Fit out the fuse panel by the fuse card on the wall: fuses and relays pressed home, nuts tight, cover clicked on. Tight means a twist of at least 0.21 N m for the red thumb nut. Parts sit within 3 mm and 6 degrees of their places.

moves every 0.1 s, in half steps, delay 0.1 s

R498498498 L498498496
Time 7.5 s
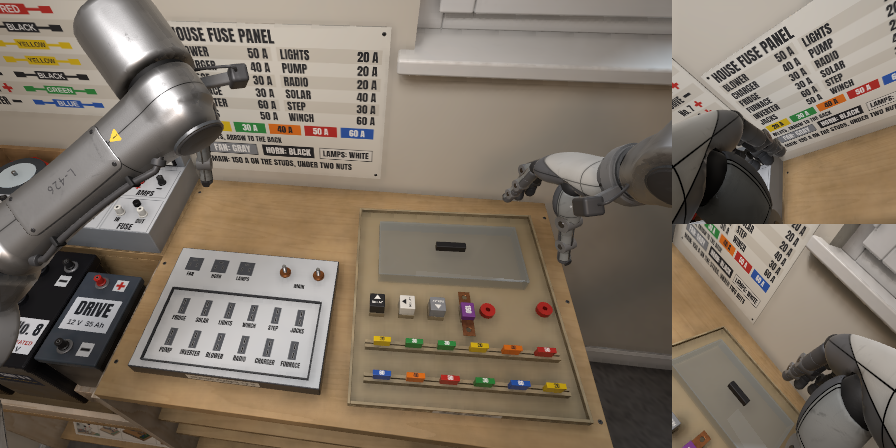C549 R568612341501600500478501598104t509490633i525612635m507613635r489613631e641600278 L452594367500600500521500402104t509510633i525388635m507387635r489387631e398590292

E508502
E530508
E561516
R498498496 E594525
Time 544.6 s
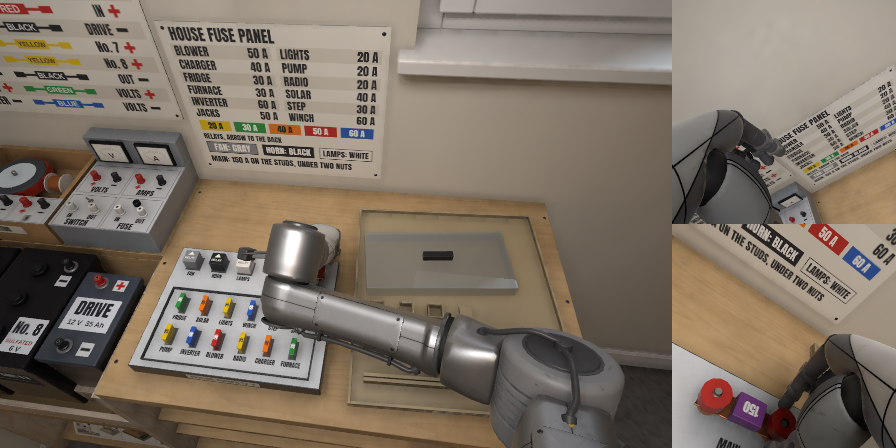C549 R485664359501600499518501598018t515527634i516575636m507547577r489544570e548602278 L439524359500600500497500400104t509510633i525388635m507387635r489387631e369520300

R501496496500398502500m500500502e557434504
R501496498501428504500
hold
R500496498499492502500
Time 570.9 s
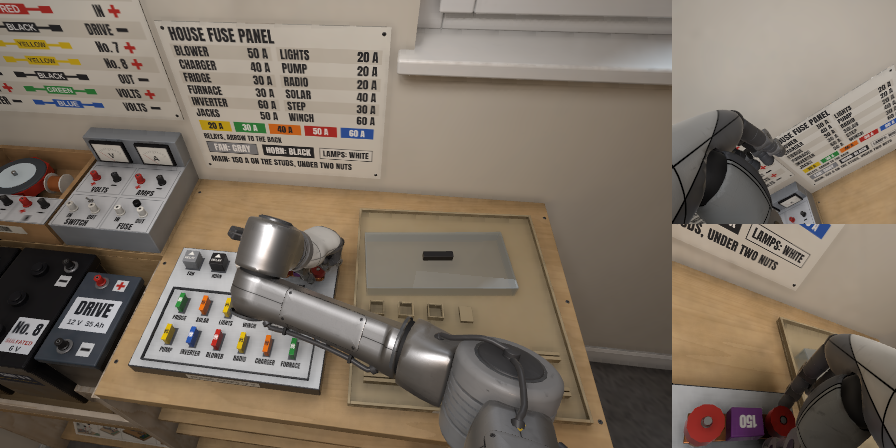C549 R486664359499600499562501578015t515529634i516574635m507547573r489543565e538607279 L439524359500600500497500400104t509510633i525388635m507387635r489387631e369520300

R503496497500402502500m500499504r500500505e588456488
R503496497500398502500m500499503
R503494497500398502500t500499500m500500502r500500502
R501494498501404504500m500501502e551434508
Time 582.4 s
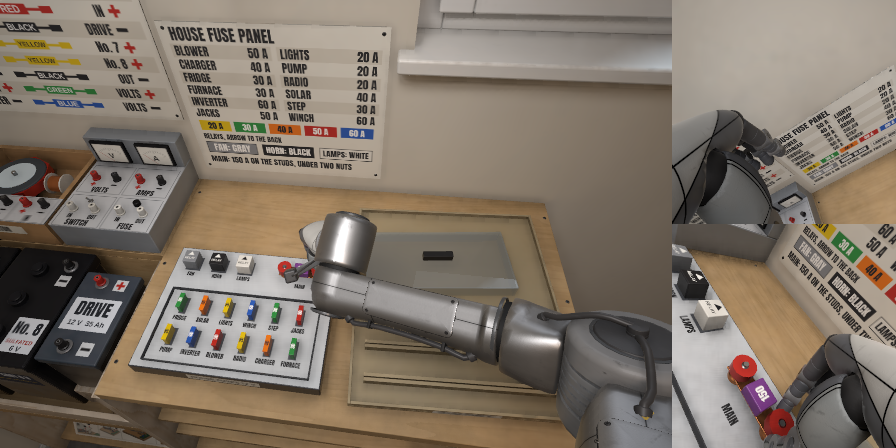C549 R486664359500600499469501595009t516532634i516569635m507547576r489544567e560593277 L439524359500600500497500400104t509510633i525388635m507387635r489387631e369520300

R497500497500602498500t501516496m500500497r500501497
R497502497500602498500t501516496m500500497r500501497e405548518
R497502497501596498500t501512497i502486496r500500498
R497502495501562496500t500504499i500495499m500500501r500499501
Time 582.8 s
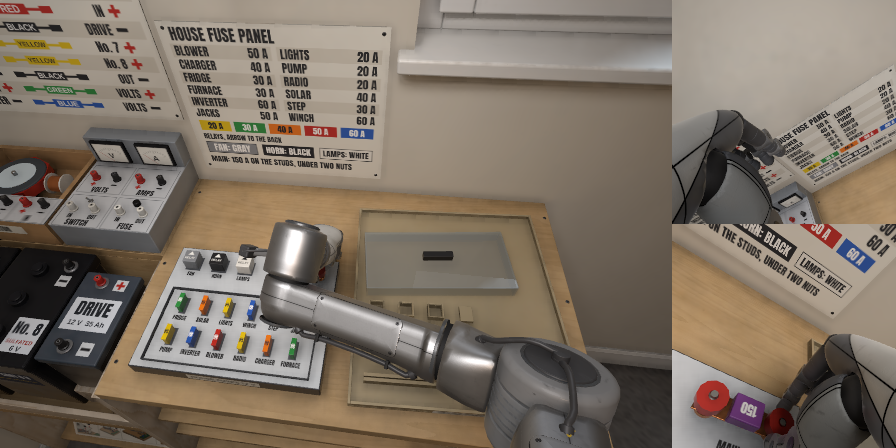C549 R486664359498600499540502592009t516533634i517569635m507547572r489544564e545605277 L439524359500600500497500400104t509510633i525388635m507387635r489387631e369520300

R497502495499524496500t500500499i499500500r500499502
Rt500499500i500500499
Rt500499500i500500499
Rt500498500i501500500
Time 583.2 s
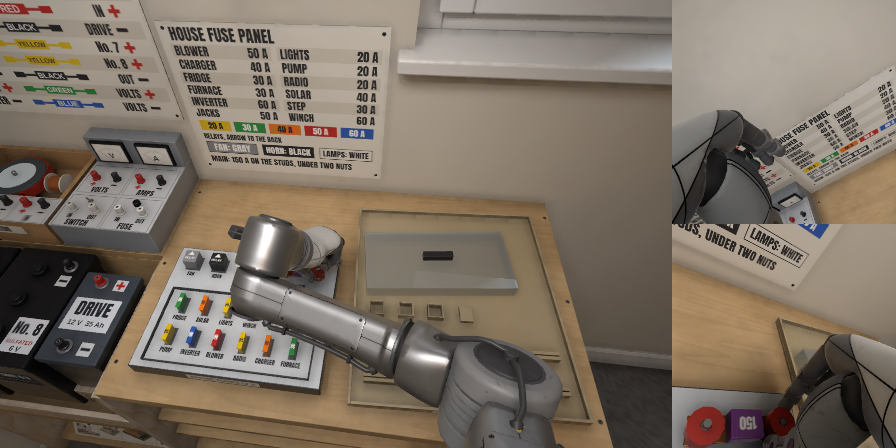C549 R486664359499600499564501577011t516532634i516571636m507547573r489543565e537608279 L439524359500600500497500400104t509510633i525388635m507387635r489387631e369520300

Rt499497500i500502500
hold
hold
hold
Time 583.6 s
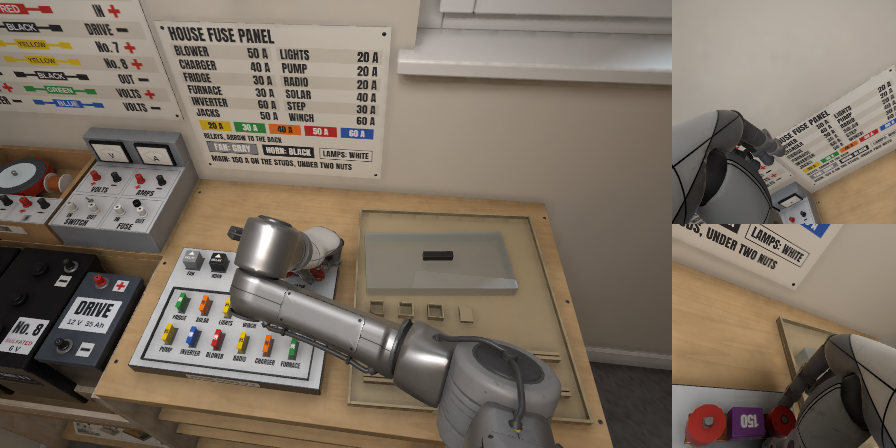C549 R486665359499600499564501577015t515529634i517574635m507547573r489543565e537608279 L439524359500600500497500400104t509510633i525388635m507387635r489387631e369520300

R501498498500494500500
R502496500500458500500
R502496500500420500500e576468491
R503496497500402502500m500500501
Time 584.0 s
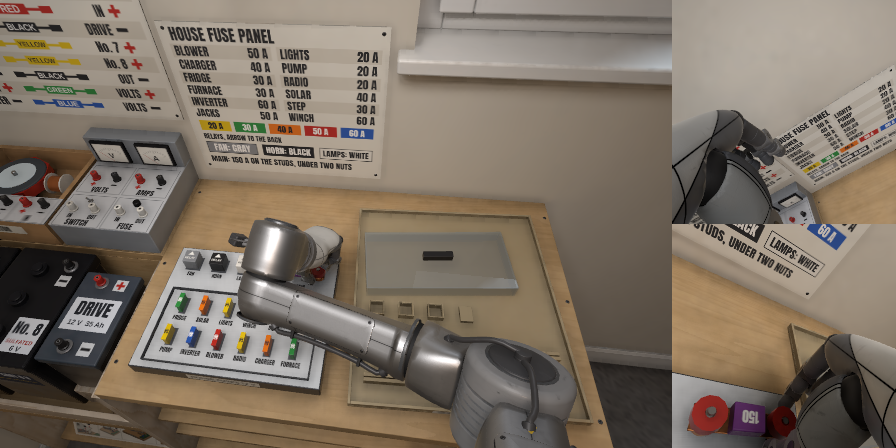C549 R486665359500600499547501588016t515528634i517574635m507547573r489543565e540607278 L439524359500600500497500400104t509510633i525388635m507387635r489387631e369520300

R503494497500398502500t500499500m500500502r500500503e583446493
R501494498500398502500m500500502r500500505
R500492498500406502500t500499500m499501504r500500505
R502492500501440504500m500500502
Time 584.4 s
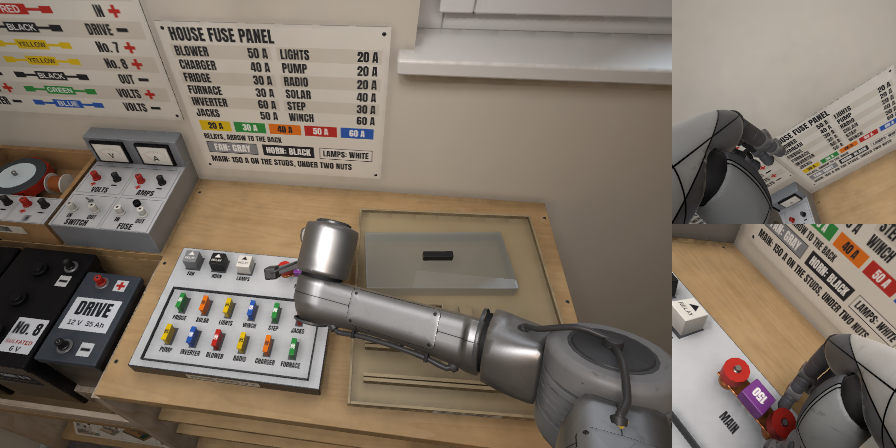C549 R486664359502600499476502597016t515528634i517574635m507547575r489543568e557596277 L439524359500600500497500400104t509510633i525388635m507387635r489387631e369520300

Rt500499500i500501500m500500502r500500502
R501498498m500500502
hold
Rm500500502
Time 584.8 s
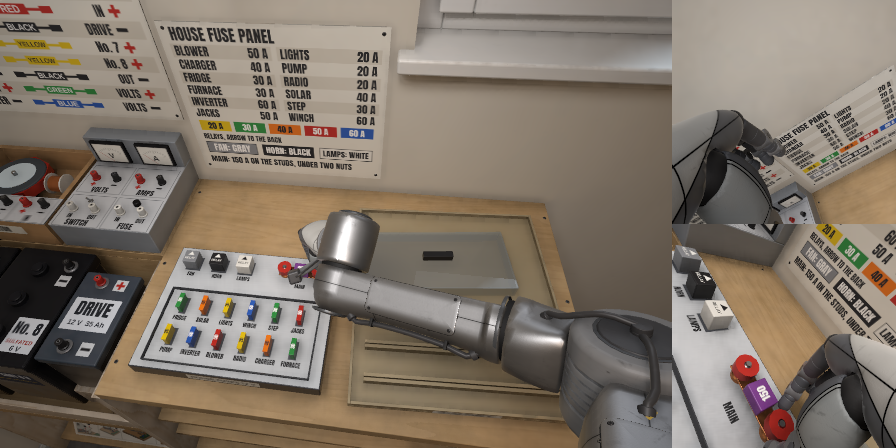C549 R486664359501600499459501591018t515527634i517575635m507547578r489543571e561591277 L439524359500600500497500400104t509510633i525388635m507387635r489387631e369520300

Rm500500502
Ri500499500
Rt501503500i500496500
hold
Ri499496500
Rt500503501i499496500
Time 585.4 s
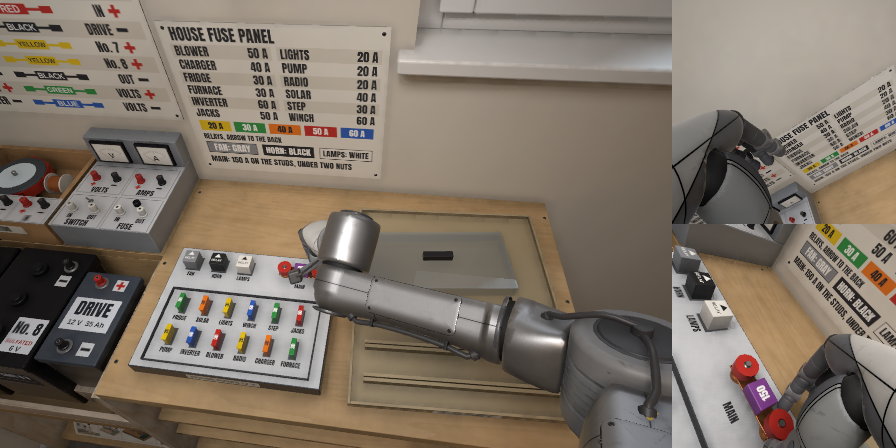C549 R486664359500600499459501591015t515529634i517573635m507547580r489543571e561591277 L439524359500600500497500400104t509510633i525388635m507387635r489387631e369520300

Ri499500500
R500500498500506500500t500501500i501497499
R499500496500540500500t500507498i501490498m500500498r500500498e479526499
R499502496500578498500t501514496i503484496m500500496r500500497
R499502496500598498500t501515495i503483495r500500497
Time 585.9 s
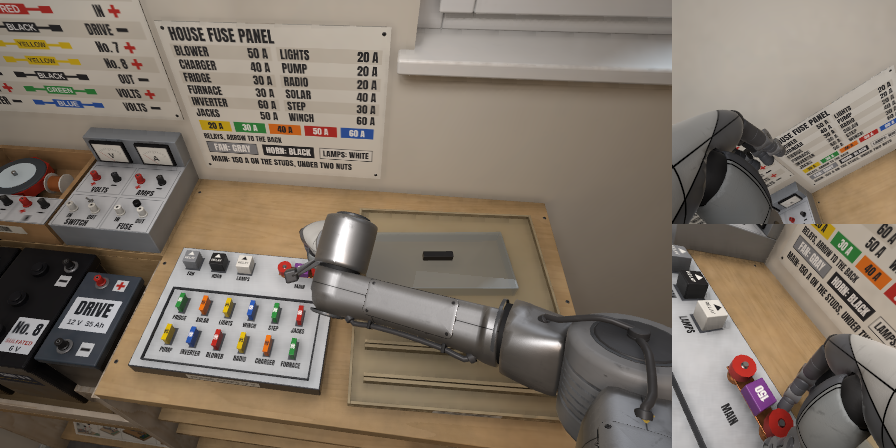C549 R486664359500600499470501595012t515531634i516571635m507547580r489543571e560593277 L439524359500600500497500400104t509510633i525388635m507387635r489387631e369520300

R499502496500602500500t501516495i503482494m500500497r500500497e419558508
R497502497501602498500t501515495m500500497r500500497
R497502497501594496500t501511497i501487496
R497502495500562498500t500504499i500496499m500500501r500500501
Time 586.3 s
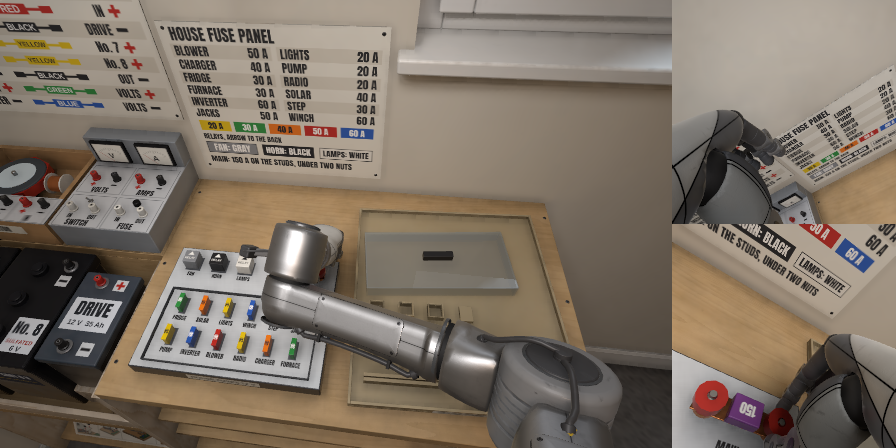C549 R486664360498600499540502591010t516532634i518569635m507547575r489543567e545605277 L439524359500600500497500400104t509510633i525388635m507387635r489387631e369520300

R497502495500524498500t500501500i500501500r500500502
Rt500499500
Rt500499500i501500500
Rt500498500i501500500
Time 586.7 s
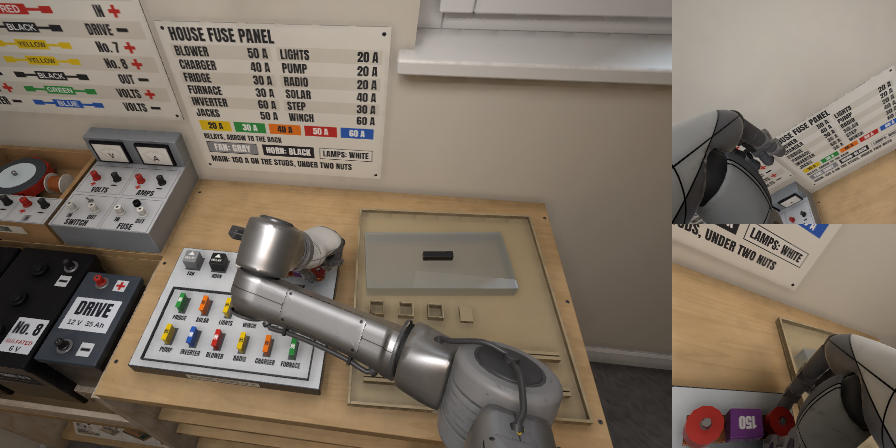C549 R486665359499600499564501577011t516532634i517572635m507547576r489543568e537608278 L439524359500600500497500400104t509510633i525388635m507387635r489387631e369520300

Rt499497500i500502500
Rt500498500
R500498498500494500500
R500496500500460500500e539480500
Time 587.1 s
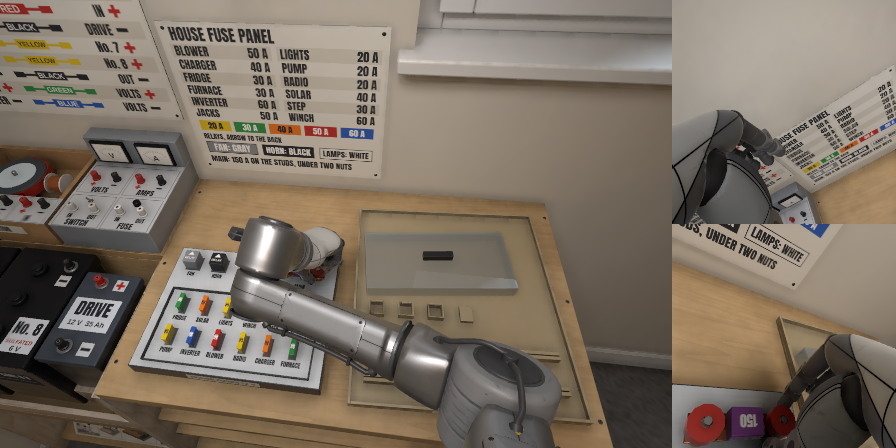C549 R486665359499600499563501577015t515529634i518574636m507547576r489543568e537609278 L439524359500600500497500400104t509510633i525388635m507387635r489387631e369520300

R502496500500422500500
R503494497500402500500i500499500
R503494495500398502500t500499500i499500500m500500502r500500502e582446492
R501494498499398502500r500500503
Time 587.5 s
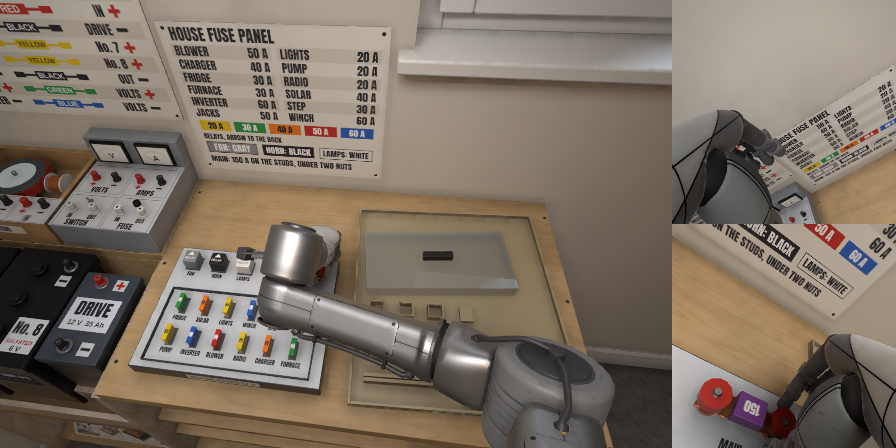C549 R486665359501600499522501598015t515529634i517574636m507547576r489543568e549603277 L439524359500600500497500400104t509510633i525388635m507387635r489387631e369520300

R501494498499404502500t500500501i499499500m500500504r500500503
R502494500501440504500t500503501i499495500
R502494501501478504500i500495500
Rt501505500i500494500
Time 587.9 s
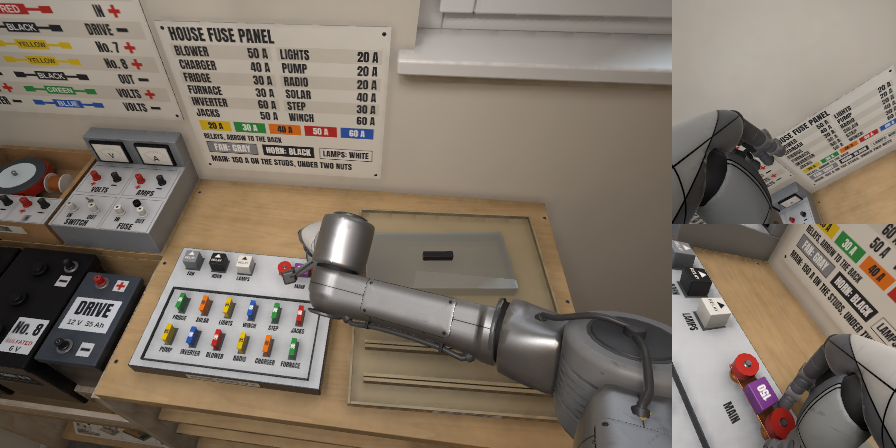C549 R486664359502600499460502592015t515529634i516573636m507547580r489543571e560591277 L439524359500600500497500400104t509510633i525388635m507387635r489387631e369520300

R501496498500506502500t500503499i500496499
R499500496500540500500t501510497i501490497m500500498r500500499e483530496
R499502496500578500500t501516495i502484494m500500496r500500497
R499500496500598500500t501517495i503481494
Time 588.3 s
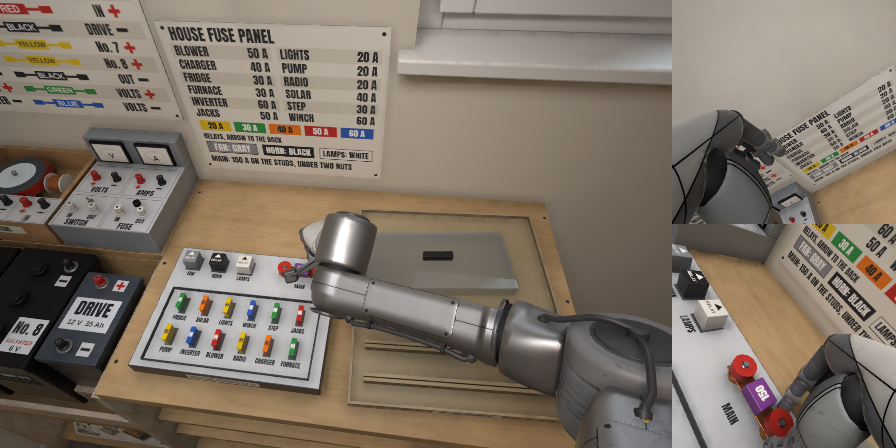C549 R486664359500600499470501595012t515531634i516571636m507547580r489543571e560593277 L439524359500600500497500400104t509510633i525388635m507387635r489387631e369520300

R499500496500602500500t501516495m500500497r500500497e417554507
R499502496501602498500t501515496m500500497r500500497
R499502496501596496500t501511497i502487496
R499502494499562496500t500504499i500496499m500500501r500500501e430520516
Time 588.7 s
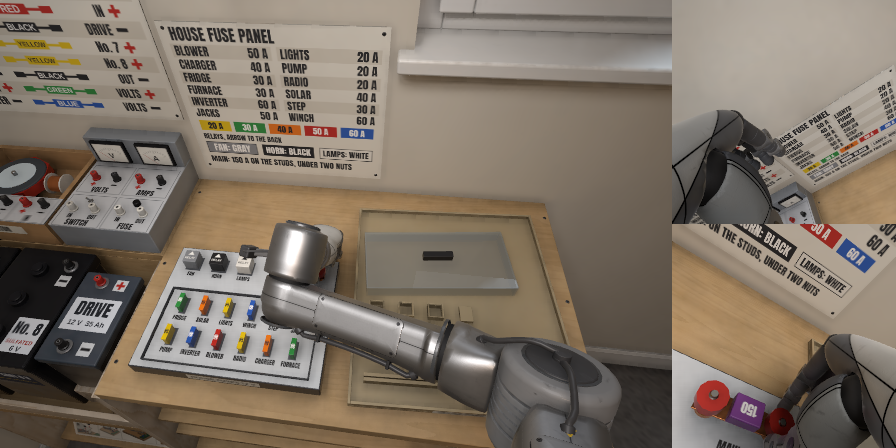C549 R486664359498600499540502592010t516532634i516570635m507547576r489543567e545605277 L439524359500600500497500400104t509510633i525388635m507387635r489387631e369519300

Rt500500499i500501500
R501500496500504498500t500499500
R501500496t500499500i500501500
Rt500499501
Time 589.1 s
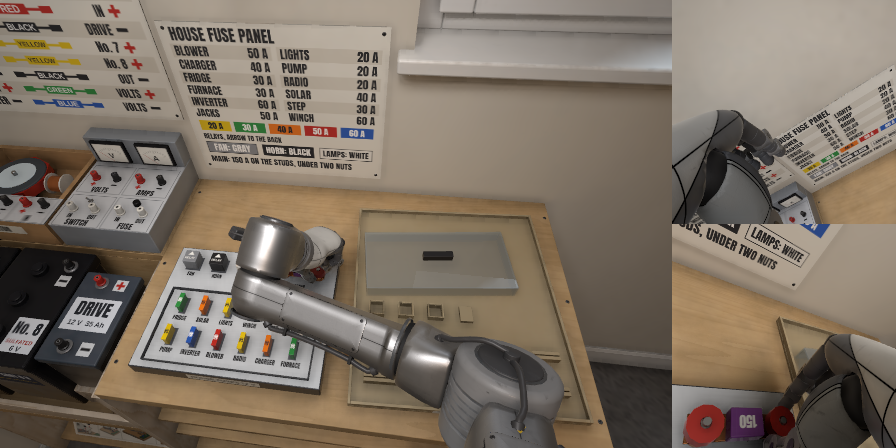C549 R486665359499600499563501577012t516532633i516572635m507547576r489543568e537608278 L439524359500600500497500400104t509510633i525388635m507387635r489387631e369520300

Rt500498500i500502500
hold
hold
Rt500499500r500500501
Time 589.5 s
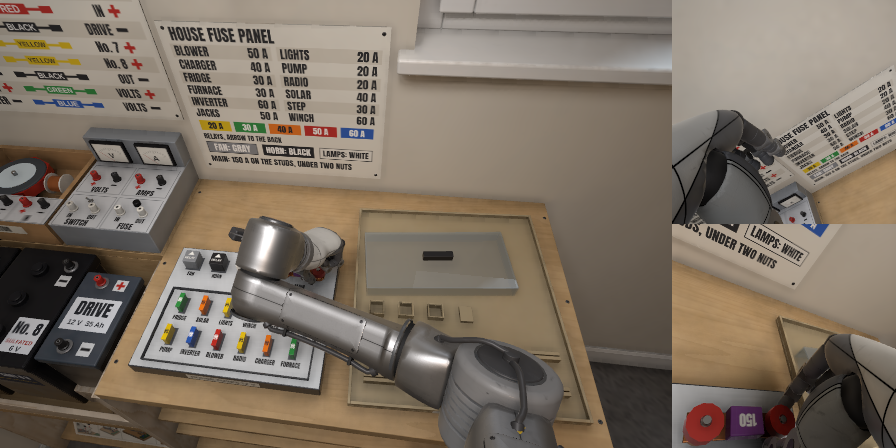C549 R486665359499600499564501577015t515529634i517574635m507548577r489543568e537608278 L439524359500600500497500400104t509510633i525388635m507387635r489387631e369520300

R500498498500494500500t500498500m500500502r500500502
R500496500500460500500r500500503
R502496500500422500500
R503496497500402500500m499500502e590456490
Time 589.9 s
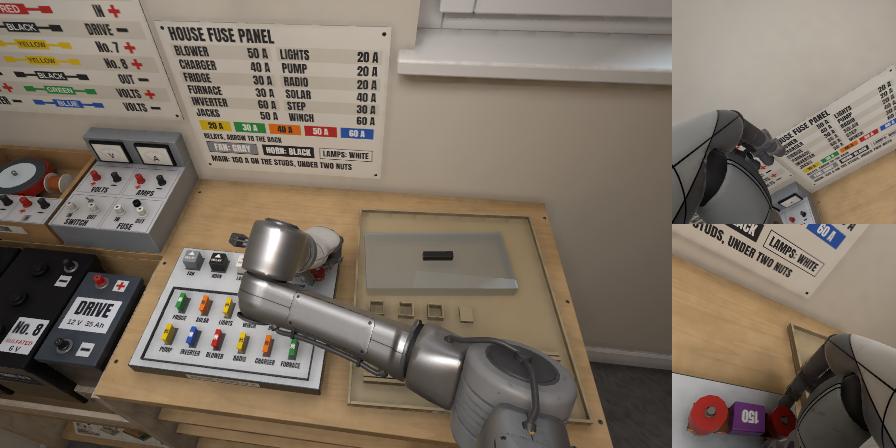C549 R486665359500600499547501588017t515528634i516575635m507547578r489543570e540607278 L439524359500600500497500400104t509510633i525388635m507387635r489387631e369520300

R503494495500398502500
R501494498500396502500
R501494498501404504500t500499501e552432510
R502494500501440504500
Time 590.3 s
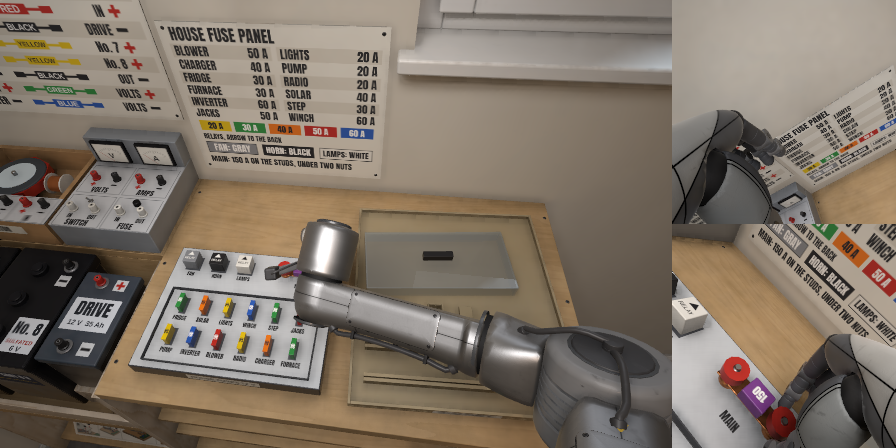C549 R486665359502600499475502597017t515527634i517575635m506547580r489543571e557597276 L439524359500600500497500400104t509510633i525388635m507387635r489387631e369520300

hold
R500498498499496502500
R500496498t501503500i500498500
Rt501506500i500495500
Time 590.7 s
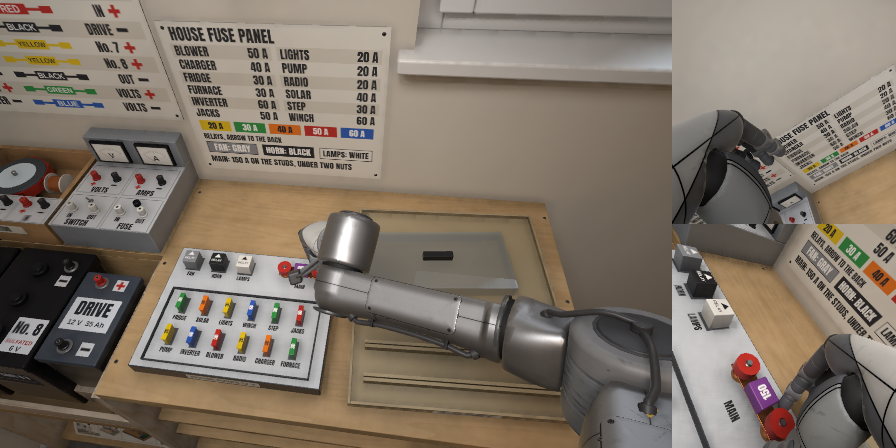C549 R486664359501600499458501591018t515527635i517575635m506547580r489543571e561590277 L439524359500600500497500400104t509510633i525388635m507387635r489387631e369520300

Rt501506500
Rt501505500i500495500
Rt500503499i500496499
Rt501509497i501490497m500500498r500500499
Rt501515495i502484495m500500496r500500497
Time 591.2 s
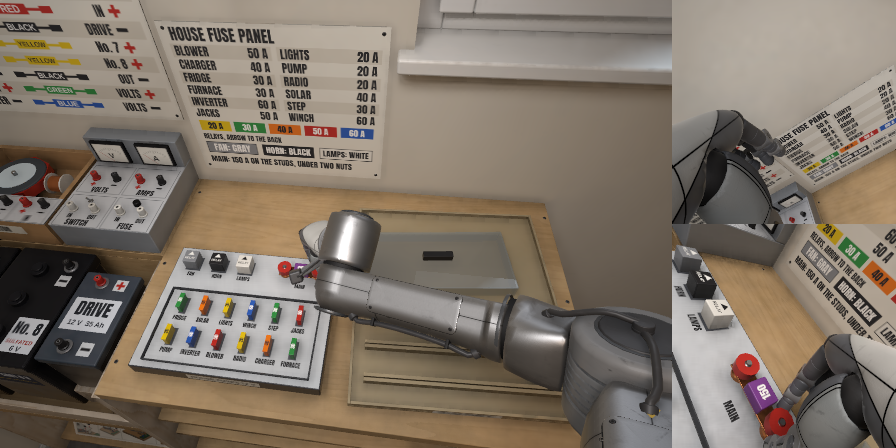C549 R486664359500600499458501591012t515531635i517571636m506547580r489543571e561590277 L439524359500600500497500400104t509510633i525388635m507387635r489387631e369520300

Rt501518495i502483495
R499498496500508500500t501517495m500500497r500500497
R497500497500542500500t501517495m500500497r500500497
R497500497500578500500t501516495m500500497r500500497
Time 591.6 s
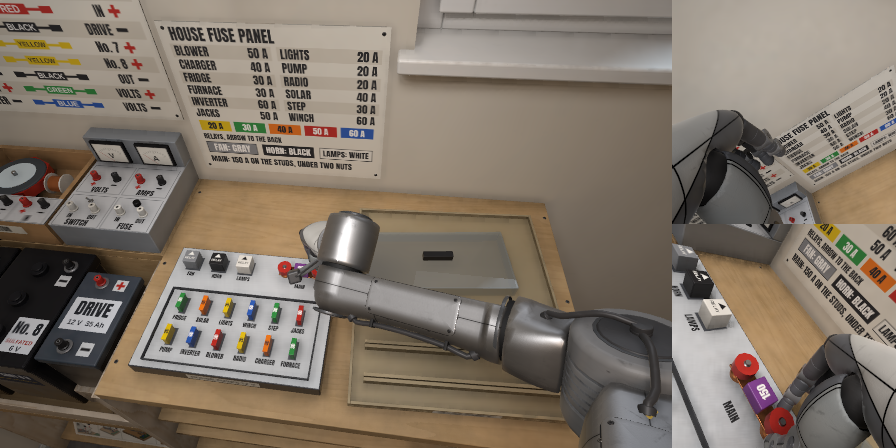C549 R486664359500600499464501593010t516533634i516570635m507547576r489543567e561591277 L439524359500600500497500400104t509510633i525388635m507387635r489387631e369520300

R498502499500596498500t501517495m500500497r500501497e434564500
R498502499500602498500t501516495i503483495m500500497r500501497
R497502497501604498500t501516495m500500497r500501497e405548516
R497504497501596498500t501512497i502487497
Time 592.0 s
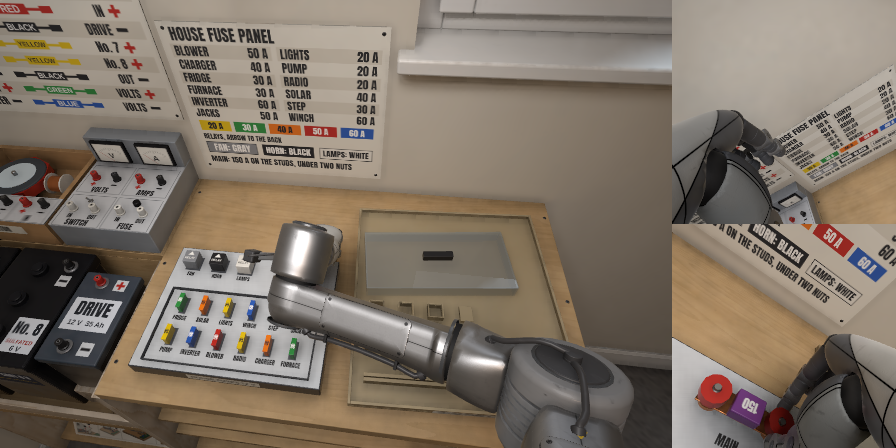C549 R486664359498600499532502595010t516533634i517570635m507548572r489544563e550603276 L439524359500600500497500400104t509510633i525388635m507387635r489387631e369520300

R497502497499560496500t500504499i500496499m500500501r500500501
R499502496499524496500t500499500i499500500m500500502
Ri499500500
Rt500499500i500501500
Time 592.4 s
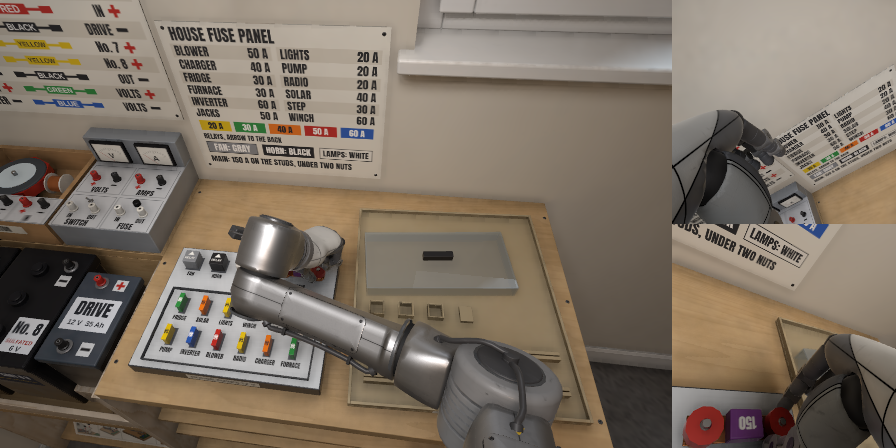C549 R486664359499600499564501577012t515531634i517571636m507547572r489545564e537608278 L439524359500600500497500400104t509510633i525388635m507387635r489387631e369520300

Rt500499500
Rt499497500i500502499
Ri500503499
hold
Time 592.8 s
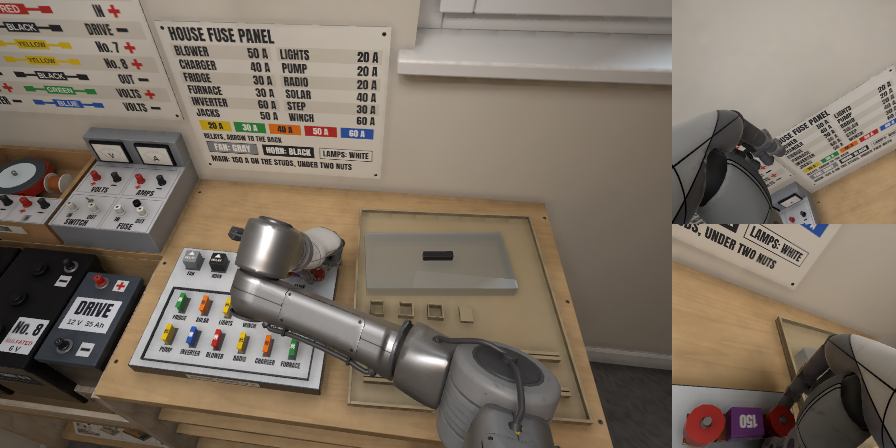C549 R486665359500600499564501577015t515529634i517573635m507548572r489545564e537609278 L439524359500600500497500400104t509510633i525388635m507387635r489387631e369520300

Rt500498500i500501500m500500501r500499502
R500498498500492500500m500500504r500499504
R500498498500458500500m500499506r500499505
R501496498500422500500m500500506r500500505e576468491
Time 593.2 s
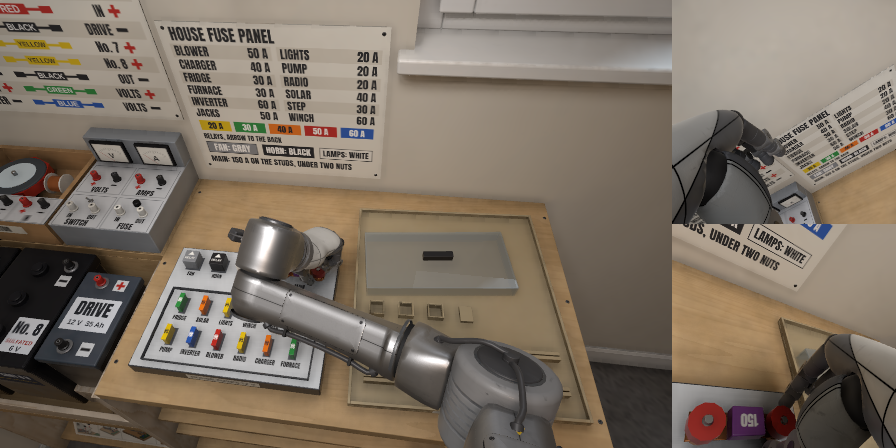C549 R486665359500600499559501581018t515527634i517575635m507547575r489544567e537608278 L439524359500600500497500400104t509510633i525388635m507387635r489387631e369520300

R503496497500402502500m500500503
R503494497499398502500m500500502
R501494498499398502500m500500501e568438501
R501494498501404504500
